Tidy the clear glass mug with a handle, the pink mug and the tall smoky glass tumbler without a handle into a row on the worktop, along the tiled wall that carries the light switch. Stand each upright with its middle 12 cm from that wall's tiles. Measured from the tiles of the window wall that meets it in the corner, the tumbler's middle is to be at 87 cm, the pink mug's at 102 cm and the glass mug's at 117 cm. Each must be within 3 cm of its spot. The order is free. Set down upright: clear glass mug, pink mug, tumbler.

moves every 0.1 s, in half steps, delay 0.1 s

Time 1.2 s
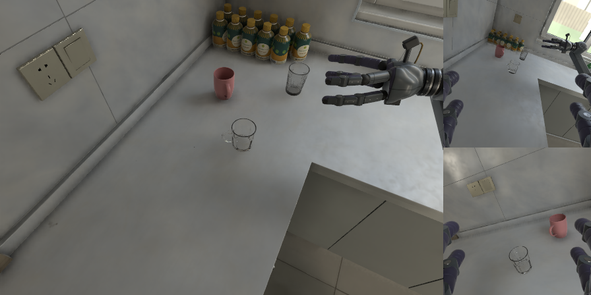C554 R567601378406518530534529589151t522413676i522587676m478587676r478413676e645649272 L444592240543522588588470465151t522588676i522412676m478412676r478588676e488637132

hold
R493508497500500498500
R482522492501502494500t500501500i500499500m500499500r500501500
R466540485501504485500t500503501i500495502m500495502r500505502
R451556480499506478500t500512504i500482505m500482505r500518505
R439568475499508469500t500507500i500493500m500493500r500507500
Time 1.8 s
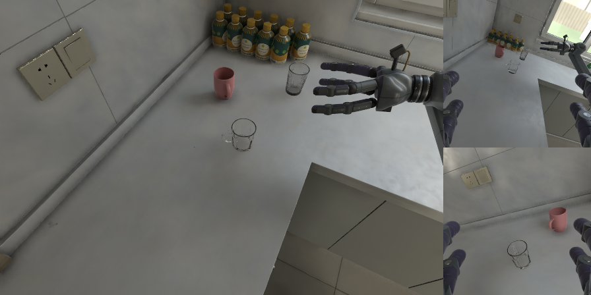C554 R561608376409526532539526589151t522415677i522585677m478585677r478415677e645649269 L444592240543522588588470465151t522588676i522412676m478412676r478588676e488637132

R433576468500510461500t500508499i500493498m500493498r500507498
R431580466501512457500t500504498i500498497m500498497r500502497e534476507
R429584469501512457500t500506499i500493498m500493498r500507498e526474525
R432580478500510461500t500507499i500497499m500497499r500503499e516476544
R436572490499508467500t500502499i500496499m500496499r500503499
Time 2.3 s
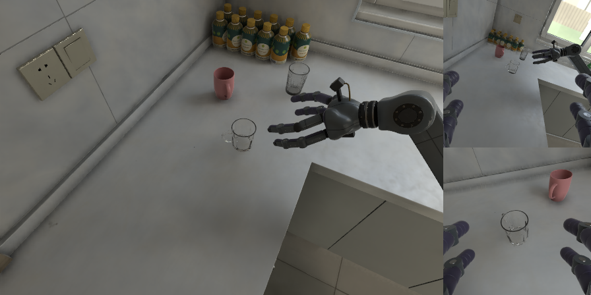C554 R543631368428556541554509584124t522427676i522571676m478571676r478429676e653644269 L444592240542522588589470465151t522588676i522412676m478412676r478588676e488637132

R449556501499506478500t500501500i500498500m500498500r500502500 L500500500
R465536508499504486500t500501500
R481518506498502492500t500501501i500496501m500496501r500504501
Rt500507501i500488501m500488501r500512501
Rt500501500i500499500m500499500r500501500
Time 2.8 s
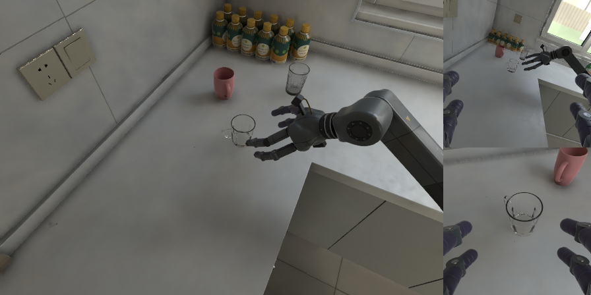C554 R533643368439567543558500581117t522430676i522567676m478567676r478433676e652641281 L444592240543522588588470465151t522588676i522412676m478412676r478588676e488637132

Rt500506500i500494500m500494500r500507500
R500500500t500499499i500506499m500506499r500494499
R499502513
R497502531500498500500
R489508554500494500500i500503500m500503500
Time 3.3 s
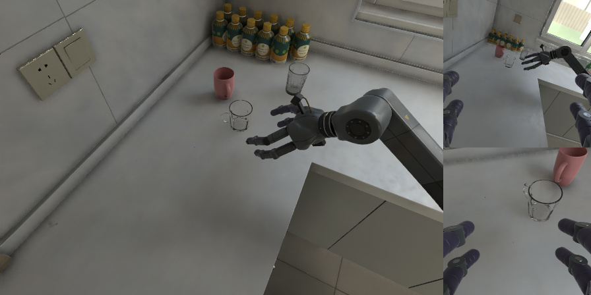C554 R533643370439567543558500581113t522433676i522566676m478566676r478434676e652641282 L444592240542522588588470465151t522588676i522412676m478412676r478588676e488637132

R481518572500492500500t500499500
R469532574500492500500e466496549
R457546565502494500500
R451550548
R454546535t500502500i500499500m500499500r500501500
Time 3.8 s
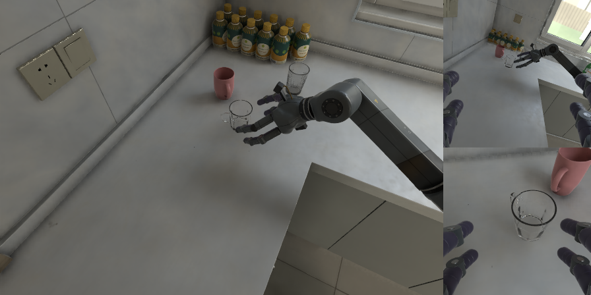C554 R524652388437567539553500585116t522432676i522568676m478568676r478433676e644639295 L444592240542522588589470465151t522588676i522412676m478412676r478588676e488637132

R464536522500500502500t500506500i500491500m500491500r500506500
R474526514i500499500m500489500
R485516507i500501500m500495500r500506500
Ri500503500m500496500r500506500
hold
